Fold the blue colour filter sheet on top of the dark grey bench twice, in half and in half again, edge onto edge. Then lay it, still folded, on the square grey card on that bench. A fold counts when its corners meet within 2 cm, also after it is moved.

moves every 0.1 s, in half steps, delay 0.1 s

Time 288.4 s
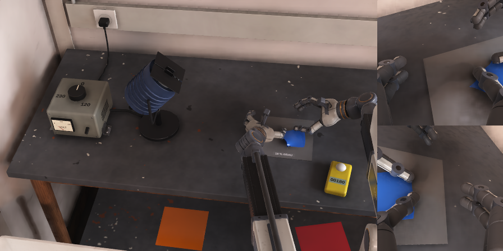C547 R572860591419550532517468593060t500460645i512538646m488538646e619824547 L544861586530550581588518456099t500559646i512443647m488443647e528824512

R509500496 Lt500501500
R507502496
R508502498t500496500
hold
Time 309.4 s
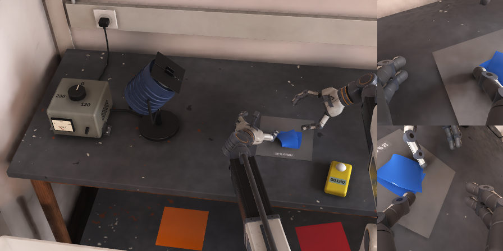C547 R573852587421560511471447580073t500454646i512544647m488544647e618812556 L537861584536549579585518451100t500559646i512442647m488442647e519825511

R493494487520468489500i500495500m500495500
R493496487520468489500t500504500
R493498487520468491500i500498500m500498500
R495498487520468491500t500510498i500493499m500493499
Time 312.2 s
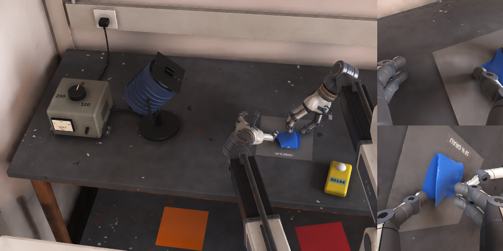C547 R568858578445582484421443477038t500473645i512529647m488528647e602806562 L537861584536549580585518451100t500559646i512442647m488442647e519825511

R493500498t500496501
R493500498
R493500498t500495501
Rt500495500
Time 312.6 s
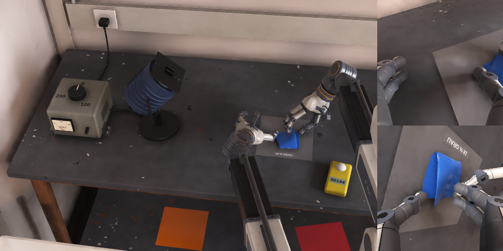C547 R567858577445582484421443477039t500472646i512529647m488528647e601806562 L537861584536549580585518451100t500559646i512442647m488442647e519825511

R496500499
hold
hold
Lt500501499
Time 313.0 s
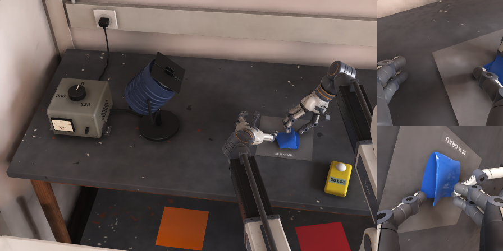C547 R567858577445582484421443477040t500471645i512529647m488528647e601806562 L537861584536549580585518451100t500559646i512442647m488442647e519825511

R498502499
Rt500497501
hold
hold
Rt500496502
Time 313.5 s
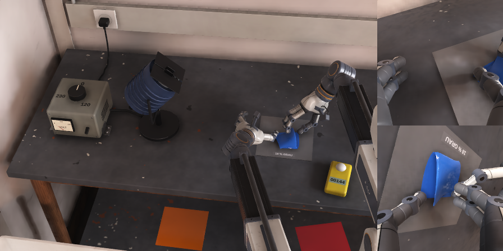C547 R567858577445582484421443477040t500471645i512529647m488528647e601806562 L537861584536549580585518451100t500560645i512442647m488442647e519825511

R498500499 Lt500500501
R495500497t500496502
R493502498
R493502498
R493502498
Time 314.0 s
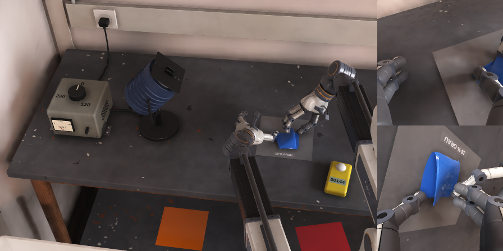C547 R566858577445582484421443477040t500471646i512529647m488528647e600806561 L537861584536549580585518451100t500559646i512442647m488442647e519825511

R491502498
R491502498
hold
Rt500497500
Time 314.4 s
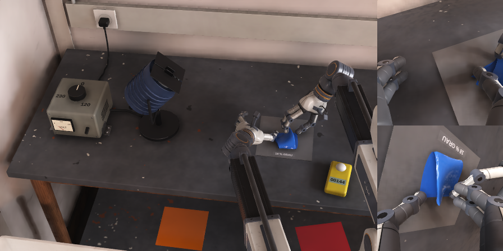C547 R565858577445582484421443477040t500471646i512529647m488528647e599806561 L537861584536549580585518451100t500559646i512442647m488442647e519825511

hold
hold
R498502499
hold
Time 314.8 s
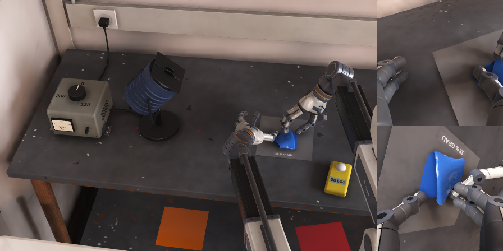C547 R565858577445582484421443477040t500471645i512529647m488528647e599806561 L537861584536549580585518451100t500559646i512442647m488442647e519825511

Lt500501499
hold
hold
hold
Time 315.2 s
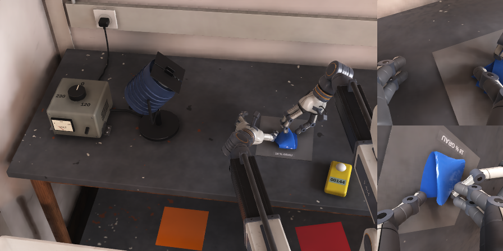C547 R565858577445582484421443477040t500471645i512529647m488528647e599806561 L537861584536549580585518451100t500560645i512442647m488442647e519825511

R500502498
R504502499t500496501
R506502499 Lt500500501
R506500499
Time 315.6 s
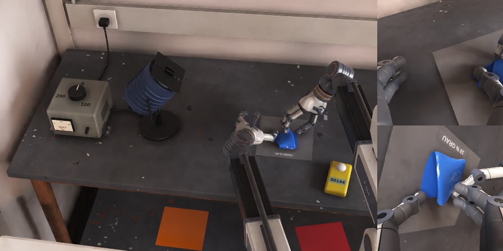C547 R565858577445582484421443477039t500472645i512529647m488528647e600806561 L537861584536549580585518451100t500560645i512442647m488442647e519825511

R508500498
R508500500
Rt500495501
R504500499
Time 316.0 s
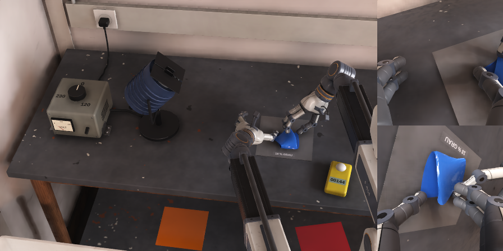C547 R566858577445582484421443477039t500472645i512529647m488528647e601806562 L537861584536549580585518451100t500559646i512442647m488442647e519825511

R504500499 L500500498
L500498498
L500494498
R501500498t500494501 L500490498
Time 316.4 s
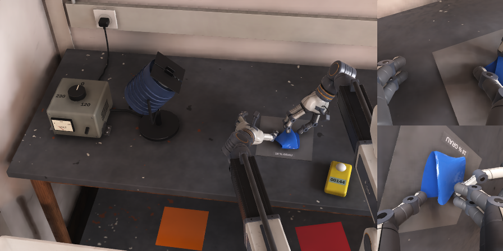C547 R567858577445582484421443477039t500472645i512529647m488528647e601806562 L537861584536549580585518451100t500560646i512442647m488442647e519825511

L500484498
L499480496
L498478492
L495480487
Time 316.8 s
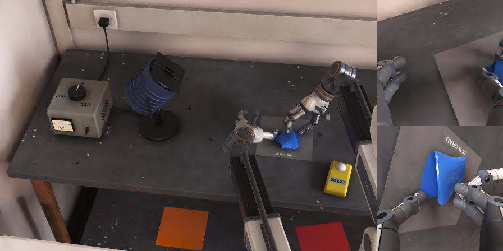C547 R567858577445582484421443477039t500471645i512529647m488528647e601806561 L537858584535549580585519451100t500560646i512442647m488442647e519822510

L494482485
Rt500494501 L494484483
L493486481
L493488481
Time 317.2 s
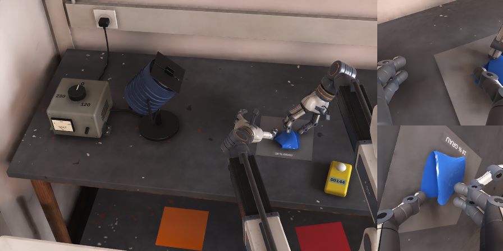C547 R567858577445582484421443477039t500471645i512529647m488528647e601806561 L535855580535549580585519451100t500560646i512442647m488442647e518820507

L494490483
L495492489
L498494492
Rt500493502
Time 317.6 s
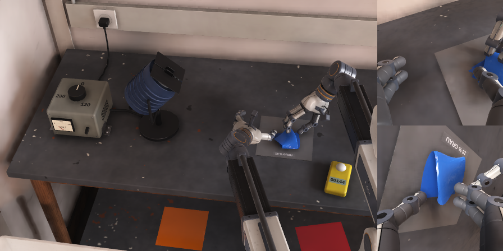C547 R567858577445582484421443477040t500471645i512529647m488528647e601806561 L534854578535549580585519451100t500560646i512442647m488442647e517819505

hold
Rt500493501
hold
hold
hold
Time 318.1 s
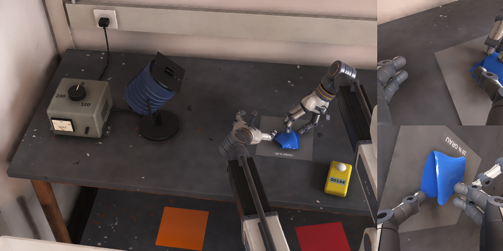C547 R567858577445582484421443477040t500471645i512529647m488528647e601806561 L534854578535549580585519451100t500560646i512442647m488442647e517819505

hold
hold
L501500498
L501502498
L503504495
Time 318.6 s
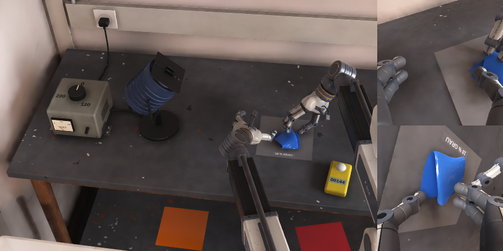C547 R567858577445582484421443477040t500471645i512529647m488528647e601806561 L535854578535549580585519451100t500560646i512442647m488442647e518819505

Rt500494501 L503506495
L505508495
L505510495
L504508493
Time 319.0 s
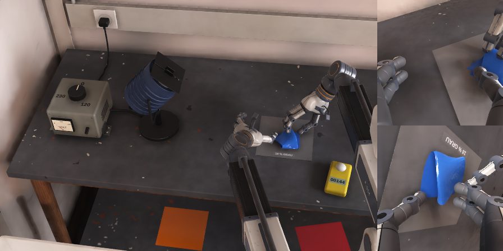C547 R567858577445582484421443477040t500471645i512529647m488528647e601806561 L535857577535549580585519451100t500560646i512442647m488442647e518821504

L502508493
L503510495
L503510495
L503510495
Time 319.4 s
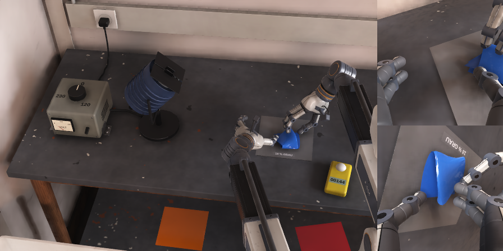C547 R567858577445582484421443477040t500471645i512529647m488528647e601806561 L536859577535549580585519451100t500560646i512442647m488442647e519823503

L503510497
L504508499
Rt500495501 L503504503
L501500506
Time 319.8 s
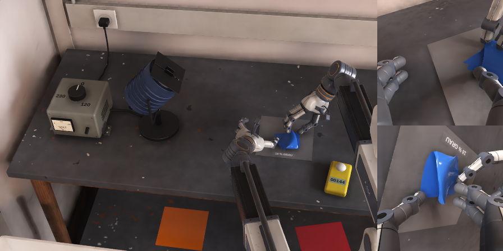C547 R567858577445582484421443477040t500471645i512529647m488528647e601806561 L537861577535549580585519451100t500560646i512442647m488442647e519825504

L502500510
L503500512
L503500512
L502500510500500502500t500499500
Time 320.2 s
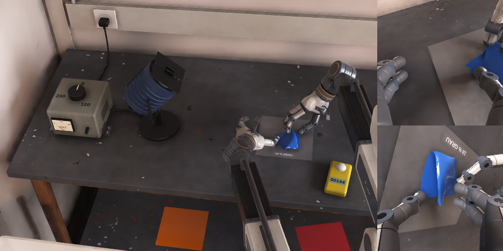C547 R567858577445582484421443477040t500471645i512529647m488528647e601806561 L537861579536549579585518450101t500560646i512442647m488442647e519825506

L501500506
L501500504
hold
Lt500498500
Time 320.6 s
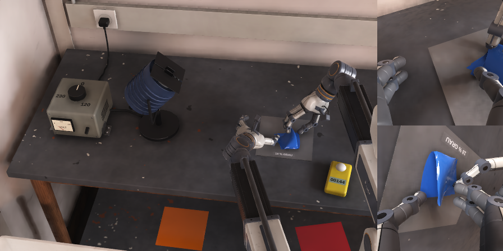C547 R567858577445582484421443477040t500471645i512529647m488528647e601806561 L537861580536549579585518450101t500560645i512442647m488442647e519825507

hold
hold
L500496500t500498500
L500492498
Rt500496501 L499486494
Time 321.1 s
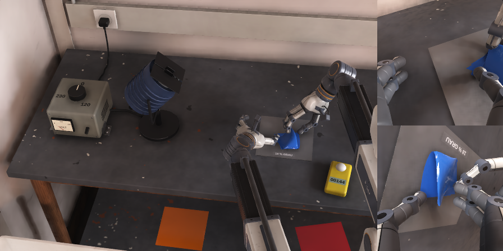C547 R567858577445582484421443477040t500471645i512529647m488528647e601806561 L537861580536549579585519450099t500559645i512442647m488442647e520824507

L495480489t500501500
L494480483
L493484479
L492488477
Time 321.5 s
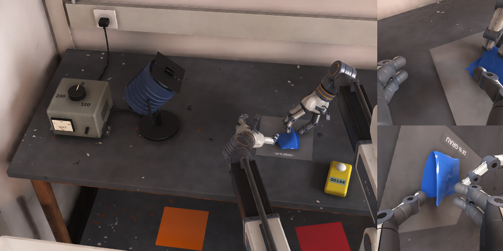C547 R567858577445582484421443477039t500471645i512529647m488528647e601806561 L536858577535549579585519450100t500559645i512442647m488442647e519822504

L490492478
Rt500495501 L492494477
L494494477
L495496481
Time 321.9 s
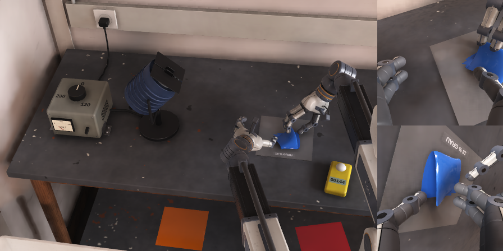C547 R567858577445582484421443477039t500471645i512529647m488528647e601806561 L535857573535549580585519451100t500559645i512442647m488442647e518821500

L497496488
L499498494
hold
hold
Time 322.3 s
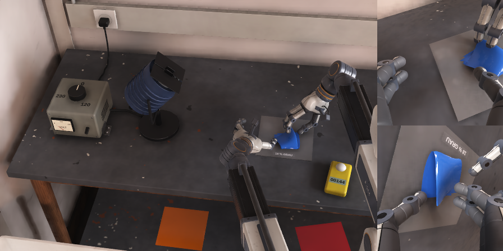C547 R567858577445582484421443477039t500471645i512529647m488528647e601806561 L534856571535549580585519451100t500559645i512442647m488442647e517821498

hold
hold
hold
hold
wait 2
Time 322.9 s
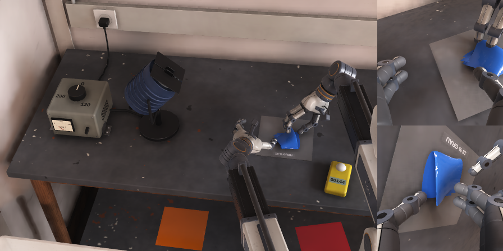C547 R567858577445582484421443477039t500471645i512529647m488528647e601806561 L534857571535549579585519451100t500559645i512442647m488442647e517821498

L500496500
L500498502
L502498508
L503500512
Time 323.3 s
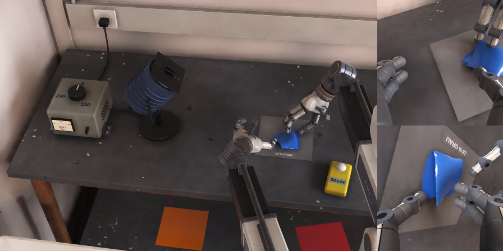C547 R567858577445582484421443477039t500471645i512529647m488528647e601806561 L534857572535549579585519451100t500559645i512442647m488442647e517821499

L503500514
L503500514
L503500514
L501500514
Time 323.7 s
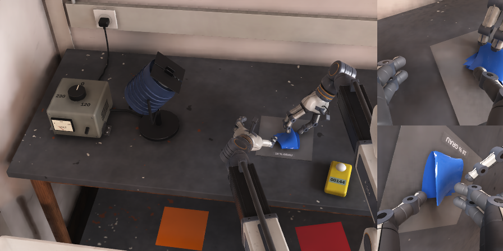C547 R567858577445582484421443477039t500471645i512529647m488528647e601806561 L535857575535549579585519450100t500559645i512442647m488442647e518821502

L501504514
L503506512
L503508512
L502508510
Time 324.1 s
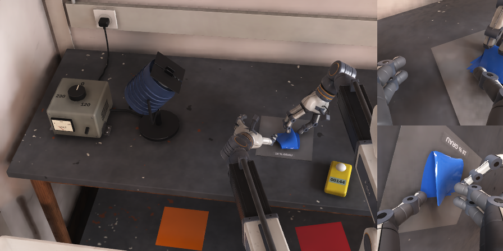C547 R567858577445582484421443477039t500471645i512529647m488528647e601806561 L535859578535549579585519450100t500559645i512442647m488442647e518823505

L501510506
L502512501
L505508503
L510502506
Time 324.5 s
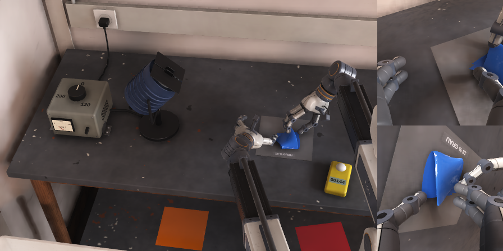C547 R567858577445582484421443477040t500471645i512529647m488528647e601806561 L536861579535549580585519451100t500559645i512442647m488442647e519825507

L515500509
L515500511
L512500507
L507500504
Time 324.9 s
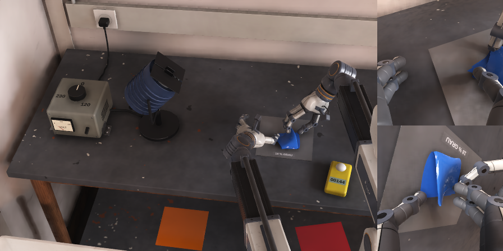C547 R567858577445582484421443477040t500471645i512529647m488528647e601806561 L538861581536549579585518450099t500559645i512442647m488442647e520825508

hold
L504500501
Lt500501501
hold
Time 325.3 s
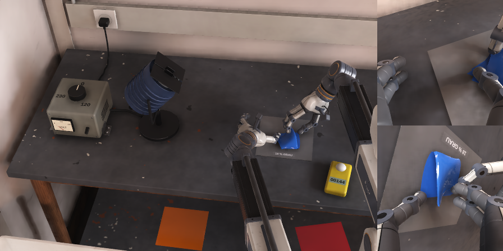C547 R567858577445582484421443477040t500471645i512529647m488528647e601806561 L539861582536549579585518450099t500559645i512442647m488442647e521825509

Lt500502500
L502498500t500502500
L501494498
L499486496
L496480493
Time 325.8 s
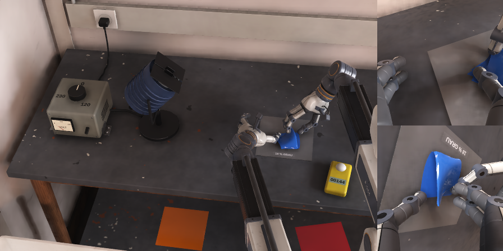C547 R567858577445582484421443477040t500471645i512529647m488528647e601806561 L539861582536549579585519450101t500560646i512442647m488442647e521824509

L493480487t500499500
L490482484
L489486480
L490488478
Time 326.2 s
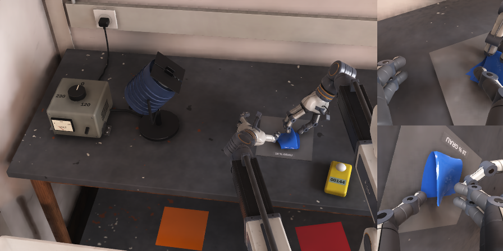C547 R567858577445582484421443477040t500471645i512529647m488528647e601806561 L537857579535549579585519450100t500560646i512442647m488442647e520821506

L490492478
L490492478
L490494478
L492496477
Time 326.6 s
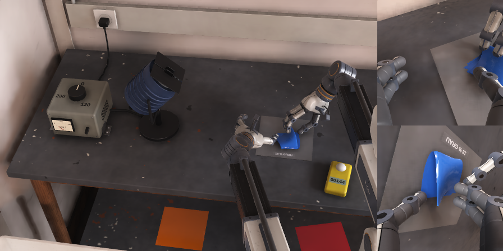C547 R567858577445582484421443477040t500471645i512529647m488528647e601806561 L535856575535549580585519451100t500559646i512442647m488442647e518820501

L496496483
L497496488
hold
hold
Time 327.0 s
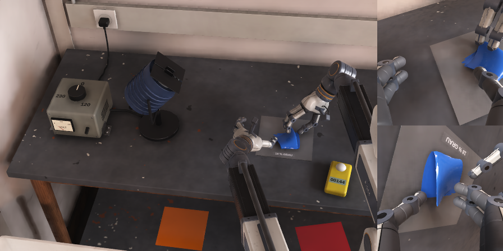C547 R567858577445582484421443477040t500471645i512529647m488528647e601806561 L534856572535549580585519451100t500559646i512442647m488442647e517820499

hold
L500498500
L500498502
L501500506
L502500510
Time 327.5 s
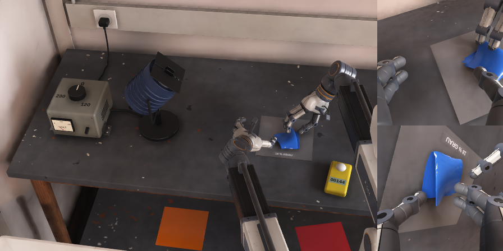C547 R567858577445582484421443477040t500471645i512529647m488528647e601806561 L534856573535549579585519451100t500559646i512442647m488442647e517820500

L503502512
L503500514
L503502514
Rt500496501 L503502512
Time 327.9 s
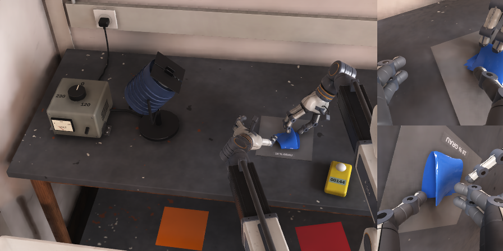C547 R567858577445582484421443477040t500471645i512529647m488528647e601806561 L535857576535549579585519450100t500559646i512442647m488442647e518821503

L502504510
L502504510
L502506510
L502508510
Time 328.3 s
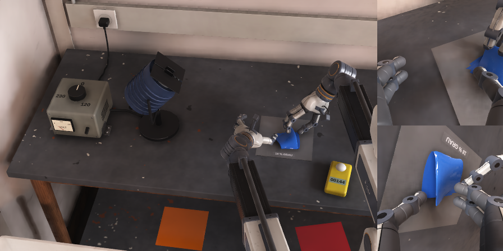C547 R567858577445582484421443477039t500471645i512529647m488528647e601806561 L535858578535549579585519450100t500559646i512442647m488442647e518822505

L502510508
L501510504
L502508501
Rt500495501 L505506503
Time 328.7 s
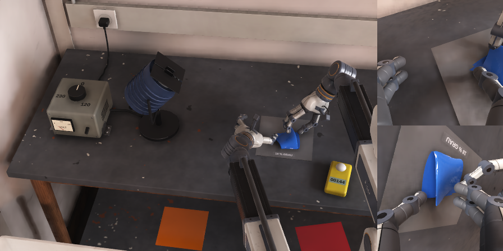C547 R567858577445582484421443477039t500471645i512529647m488528647e601806561 L536861580535549579585519451100t500559646i512442647m488442647e519824507

L508502506
L510502508t500500499
L513502509
L513500509
